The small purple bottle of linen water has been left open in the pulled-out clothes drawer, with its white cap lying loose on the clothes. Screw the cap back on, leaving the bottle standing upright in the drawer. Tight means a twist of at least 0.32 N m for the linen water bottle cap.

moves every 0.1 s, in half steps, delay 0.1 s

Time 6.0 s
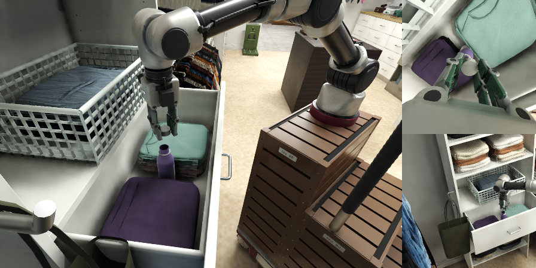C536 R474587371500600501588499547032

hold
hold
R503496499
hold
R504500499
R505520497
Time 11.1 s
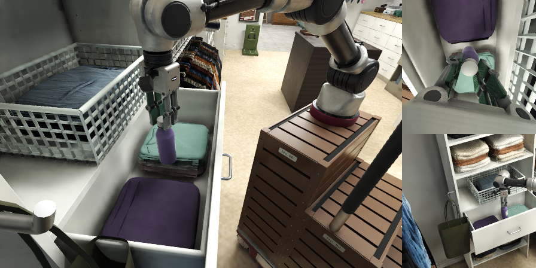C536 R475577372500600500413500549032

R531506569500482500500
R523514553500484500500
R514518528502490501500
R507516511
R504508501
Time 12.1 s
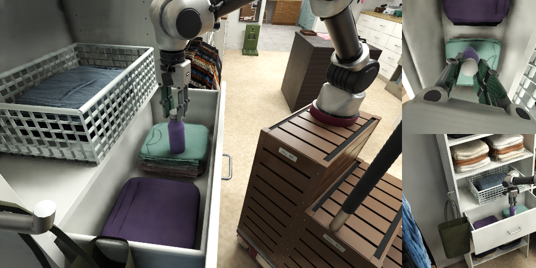C536 R481582387500600500407500537032

hold
hold
hold
hold
R504492499500498500513
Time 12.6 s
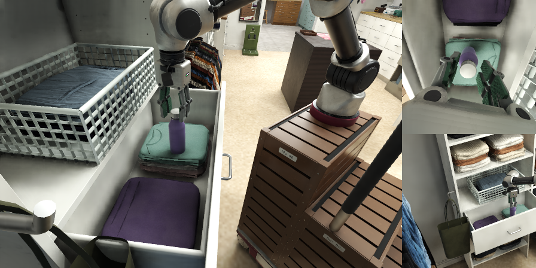C536 R481582387500600499407500537047

R504474499500484500500
R503456499500468500500
R502462501500454500500
R502482501500444500500
R504496501502440501500
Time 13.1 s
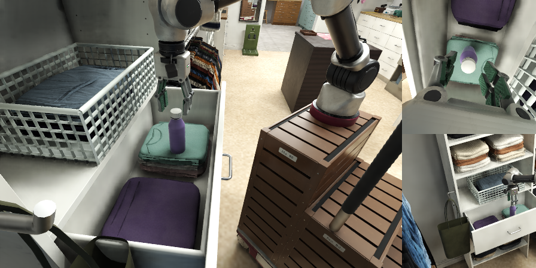C536 R481576387500600499402500518060

R503496499500444500500
R503496499500464500500
R502496501
hold
hold
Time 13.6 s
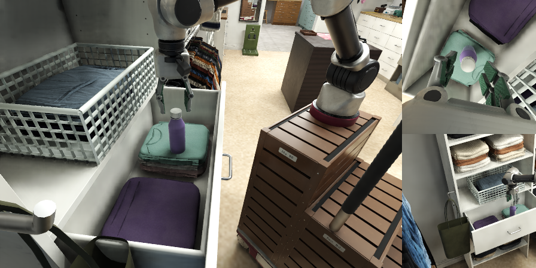C536 R481576387500600500402500480060

R504496499500500500460
R504496499500500500460
R503496499500500500460
R503496499500500500460
R502496501500500500473
hold
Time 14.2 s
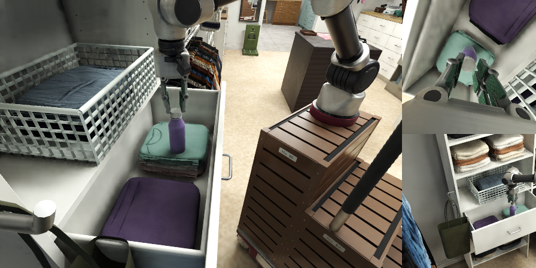C536 R481576387501600500402501480021

hold
hold
R504500499
R506506502499500502500
R505516504499502502500
R503524503500506500500
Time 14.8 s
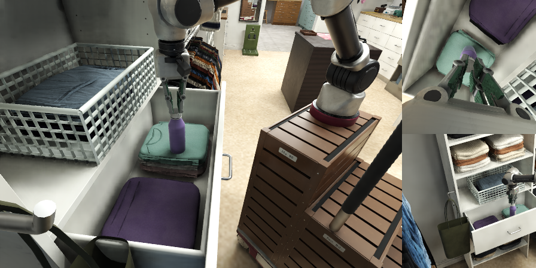C536 R481576387500600500402500480015

R502532501500516500500
R502548501500528500500
R504556499501552498500
R504556499501584498500
R504554499501588498500
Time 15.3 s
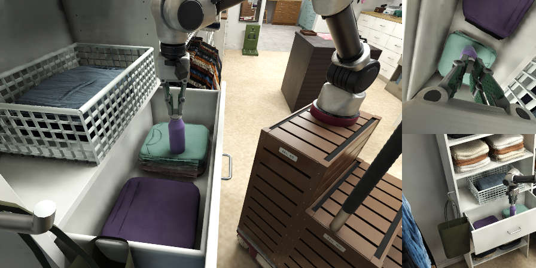C536 R481578388499600499400499500015

R504554501501562498500
R504554499501532496500
R503554499501516496500
hold
R504552499
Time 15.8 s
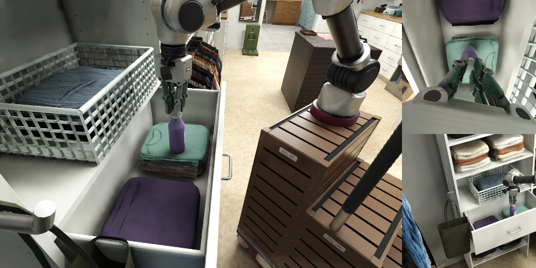C536 R481578388499600500410499543015

hold
R504534499
R504500499
R504484499501502498532
R504484499
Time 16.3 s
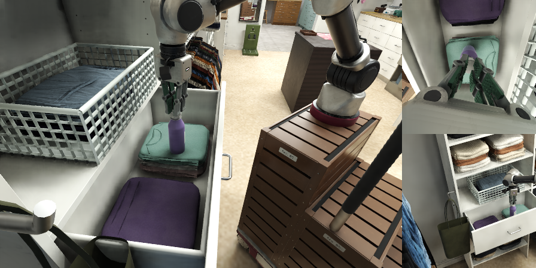C536 R481578388500600500411500545015

hold
hold
hold
hold
hold
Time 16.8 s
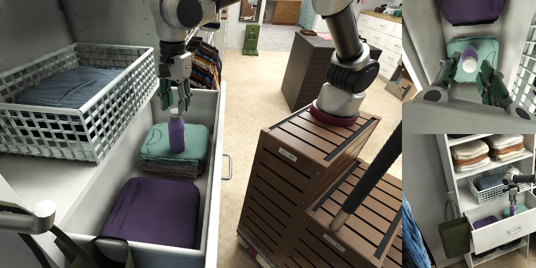C536 R481577388500600500411500545047

hold
R502506501
R502522501
R503528499500500500460
R504514499500500500460
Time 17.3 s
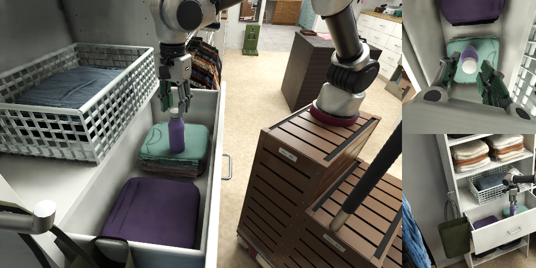C536 R481579388500600500411500545047

R504500499500500500460
hold
R503496499500500500460
R503496499500500500469
hold
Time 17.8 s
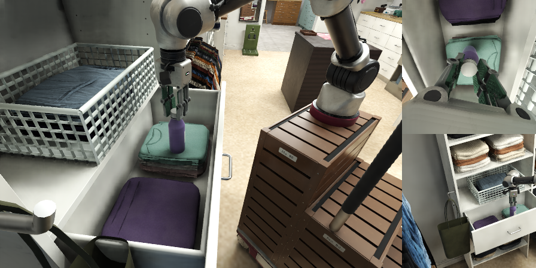C536 R481581388500600500411500545031

hold
hold
R502496501
hold
hold
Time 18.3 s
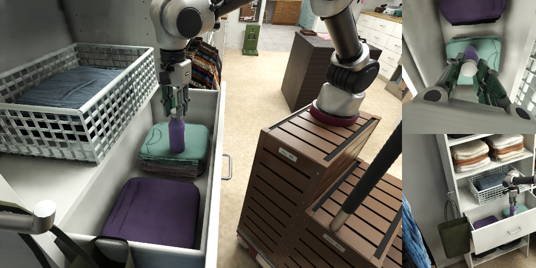C536 R481581387500600500411500545031

hold
R504484499
R506474495499500504500
R514470469501500517500
R523476440503500530500
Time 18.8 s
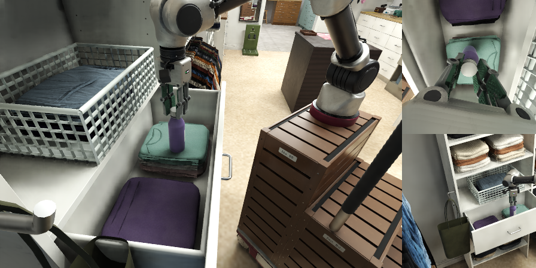C536 R481579387500600500411500545031

R527488416505500537500
R522504412505500537500
R511520432503500524500
R503530459
R499548485
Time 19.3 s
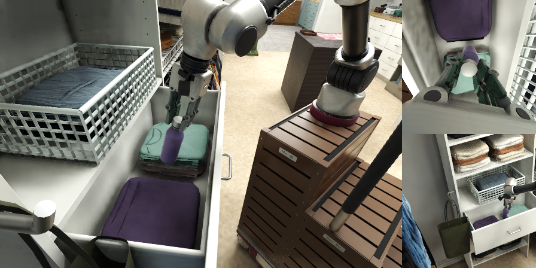C536 R485579370474596504414475545031

R500560494499500502500
R502568501
R500566500500500500500
R482546503498500487500
R461522504496500472500
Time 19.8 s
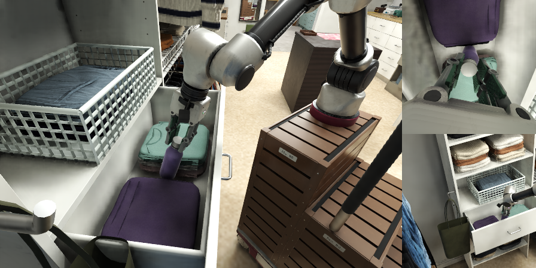C536 R485595368473596503414475545031

R448506506495500463500
R453506504495500463500
R472506502497498476500
R491508501
hold
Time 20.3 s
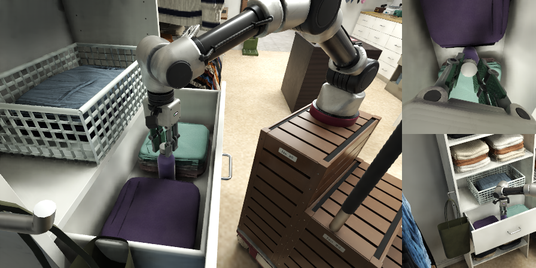C536 R474600369500600500411500545031

hold
hold
R502500501500500500529
hold
hold
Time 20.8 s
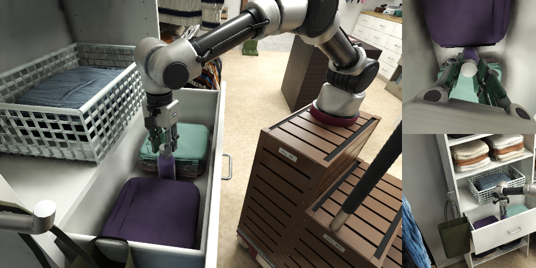C536 R474601369500600500411500545031

R503498499
hold
hold
R503492499
R503470499
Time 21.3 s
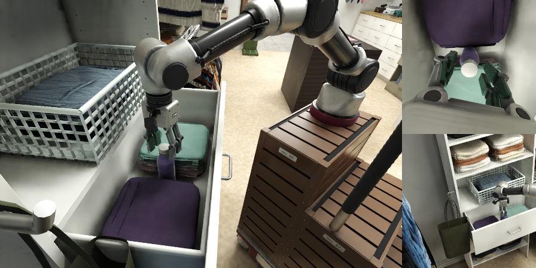C536 R474601369500600500411500545060

R504444501499500502500
R508416502497496510500
R512400502492490518500
R521394500490486526500
R528400503488486530500
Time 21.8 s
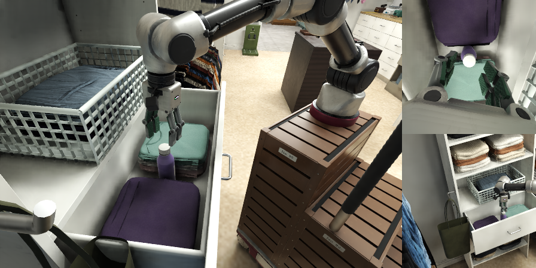C536 R475586369494600497409496542060

R536412505490486532500
R542420505490486532500
R549430505489488534500
R550438508489490534500
R546452506491492527500
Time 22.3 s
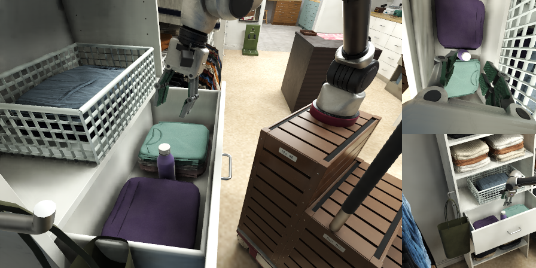C536 R483565370467593485409473532060

R537466503494494519500
R520482502497496510500
R510492501
hold
hold
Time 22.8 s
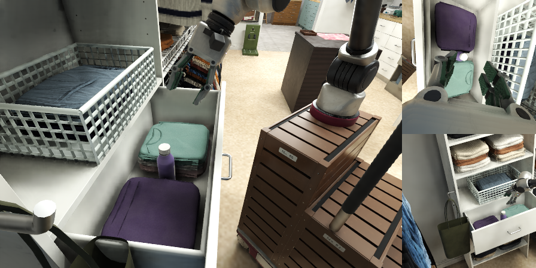C536 R490558371455587479413462529060

hold
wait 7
R503496499499500502500
hold
hold
hold
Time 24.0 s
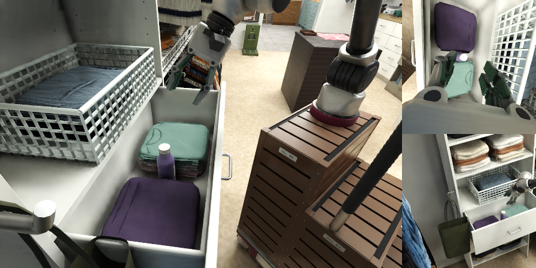C536 R490558371455587479413461530060

done
